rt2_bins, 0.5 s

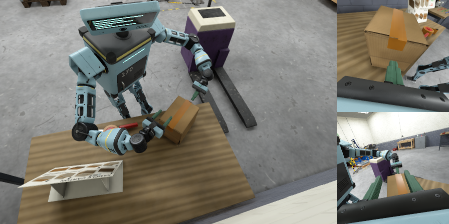R 502 -146 363, -7 99 -10, 100 8 1, 59. L 485 201 152, 4 -85 -52, -100 -5 0, 0. Base. Camera 776 -508 1115, -31 44 -84, 76 64 5

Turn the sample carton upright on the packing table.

0 128 128 128 128 128 128 119 128 128 128 128 128 128 255 129 112 133
